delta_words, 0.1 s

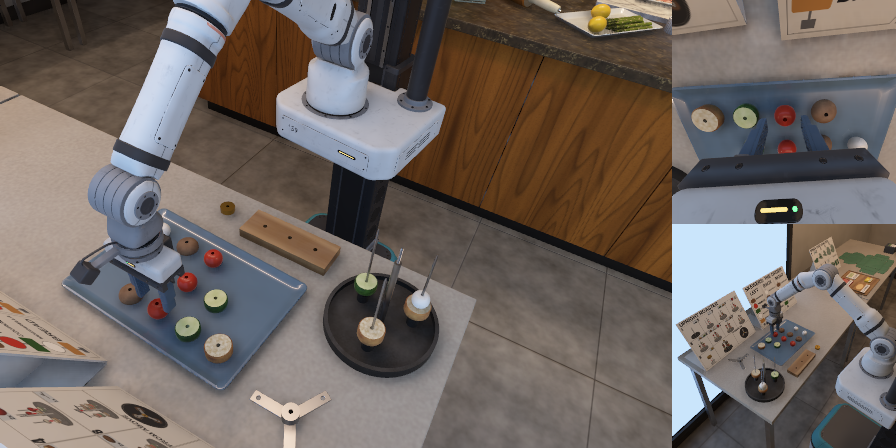R -236 651 465, 1 100 0, -88 1 48, 47. Base. Camera 708, 7 70 71, 99 -10 0

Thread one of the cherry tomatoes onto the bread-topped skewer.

R left 4 down 25 near 2 tipaway 0 B500500500
